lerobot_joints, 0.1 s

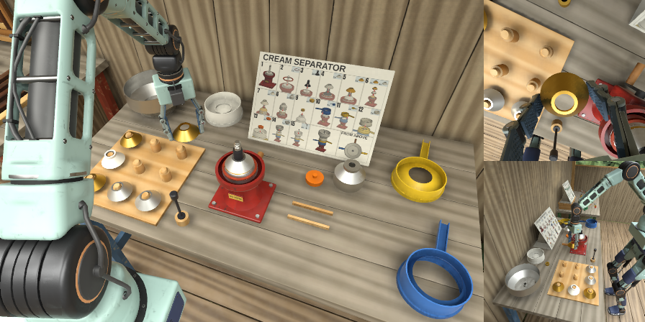R joints -10 45 -2 90 3 45 -24, 576 80 177, 1 1 -100, 50 -86 0, 79. Torso joints 408. Base. Camera -82 -286 815, 65 20 -73, 22 -97 -7
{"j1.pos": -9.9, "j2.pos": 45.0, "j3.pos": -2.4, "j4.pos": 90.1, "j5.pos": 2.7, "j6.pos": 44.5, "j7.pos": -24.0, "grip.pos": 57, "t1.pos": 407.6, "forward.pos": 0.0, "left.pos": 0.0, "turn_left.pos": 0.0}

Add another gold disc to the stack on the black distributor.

{"j1.pos": -6.8, "j2.pos": 40.0, "j3.pos": -3.9, "j4.pos": 94.8, "j5.pos": 3.5, "j6.pos": 45.4, "j7.pos": -28.9, "grip.pos": 51, "t1.pos": 408.1, "forward.pos": 0.0, "left.pos": 0.0, "turn_left.pos": 0.0}
